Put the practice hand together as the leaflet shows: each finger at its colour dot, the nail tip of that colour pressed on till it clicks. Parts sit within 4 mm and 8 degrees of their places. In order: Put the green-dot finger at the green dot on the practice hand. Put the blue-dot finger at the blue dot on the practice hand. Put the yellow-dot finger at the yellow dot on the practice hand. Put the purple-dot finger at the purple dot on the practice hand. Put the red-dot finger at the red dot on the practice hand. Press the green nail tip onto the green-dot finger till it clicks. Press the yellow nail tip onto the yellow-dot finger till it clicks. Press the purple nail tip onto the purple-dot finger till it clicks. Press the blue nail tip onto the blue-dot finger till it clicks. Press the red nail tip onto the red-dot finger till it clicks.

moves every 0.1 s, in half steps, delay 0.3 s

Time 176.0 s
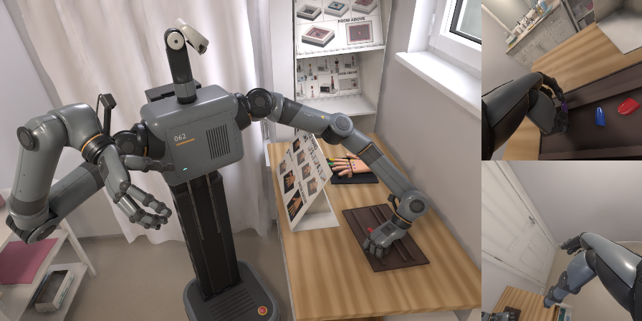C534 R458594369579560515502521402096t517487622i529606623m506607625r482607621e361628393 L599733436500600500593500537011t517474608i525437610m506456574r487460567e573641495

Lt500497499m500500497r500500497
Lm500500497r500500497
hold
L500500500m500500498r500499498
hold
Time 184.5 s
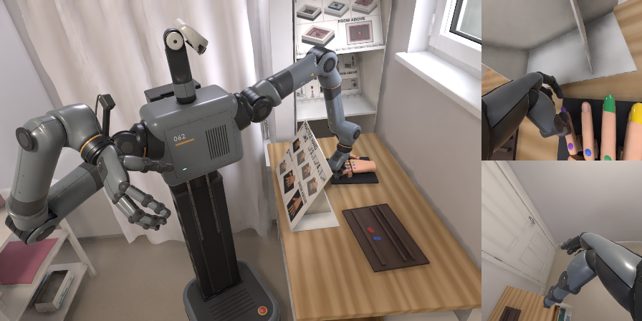C534 R458594369579559515502521402096t517487622i529606623m506607625r482607621e361628393 L588727539525596514581471550016t517477607i526431609m506456575r487460567e566594534

L518508489t500499498
L508512494
L503512499t499500499
L501510503
Lt498500500
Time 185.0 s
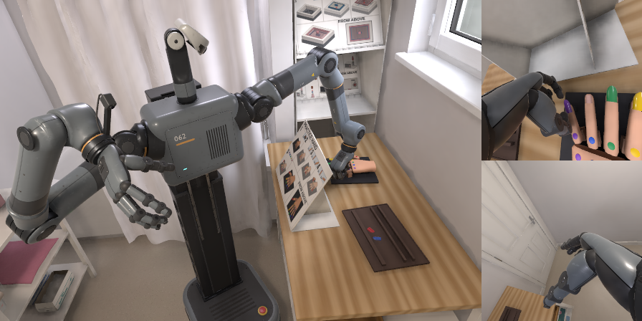C534 R458594369579559515502521402096t517487622i529606623m506607625r482607621e361628393 L592726538525596513582472551016t518476608i526431609m506456575r487460567e566594534

hold
Lt498501502
hold
hold
L499482496499506502500t500497502i500505500
L503456486499514504500t500496501
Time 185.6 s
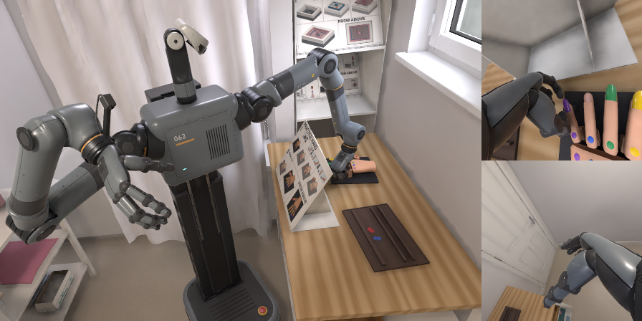C534 R458594369579559515502521402096t517487622i529606623m506607625r482607621e361628393 L593727538525596514582472550016t517476606i526431609m506456575r487460567e567595535

L506450464499530504500i500505500
L503460440500548506500t501497500i500503500
L506478426499556508500t500498500i500502500
L509492423501558511500t500498500
L511502423501558511500t500501500i500501500
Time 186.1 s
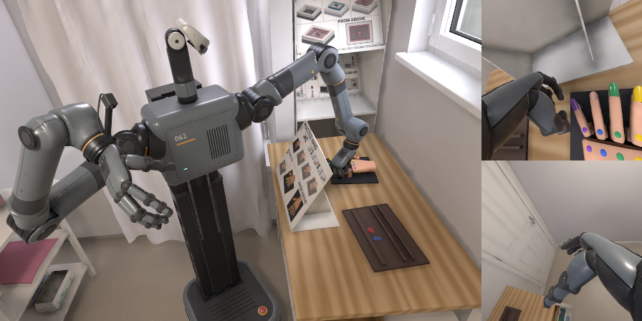C534 R459594369579560515502521402096t517487622i529606623m506607625r482607621e361628393 L593720534525596510587473540010t517473608i526436609m506456575r487460567e565589533

L512502422501558509500t500499499i500504499m500500498r500500498
L510500421501558509500t500501500i500501500m500499500r500500501
L510500421502558507500t500498499i500502499m500500499r500500499
L508500420502558507500t500499501i500498501m500500501r500500501e520552484
L508500418504558506500t500499500
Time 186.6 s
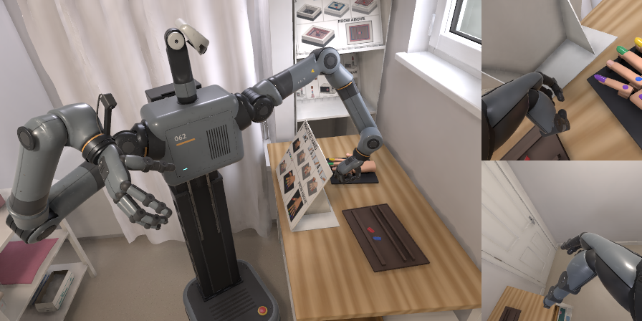C534 R458594369579560515502521402096t517487622i529606623m506607625r482607621e361628393 L595717513519598498597481488007t517471607i525439609m506456574r487460566e568594532

L510502419506558506500
L508502420506558506500
L508500418507558504500
L508502418508558503500
L506506418507558504500
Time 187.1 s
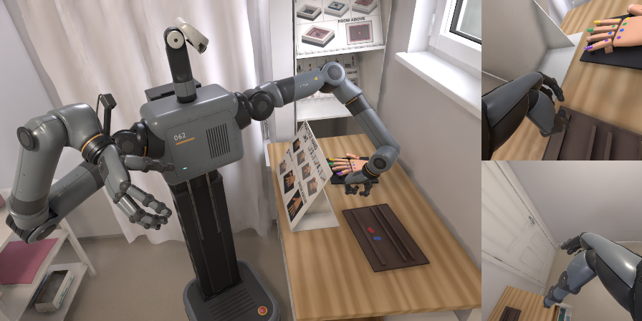C534 R458594369579560515502521402096t517487622i529606623m506607625r482607621e361628393 L597717493511599492580487442006t517470607i525438609m506456575r487460566e573609527

L506514420507558504500
L506530424508558503500
L506544426506558502500
L504548438506548502500
L503544454504536499500
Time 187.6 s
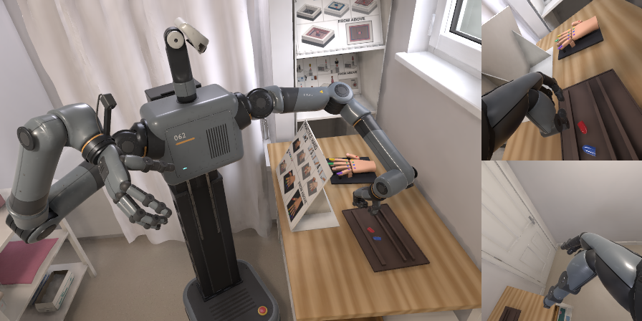C534 R458594369579560515502521402096t517487622i529606623m506607625r482607621e361628393 L600718469502600496533495406006t518469607i525438609m506456575r487460567e577622512

L499528477503522499500
hold
hold
hold
hold
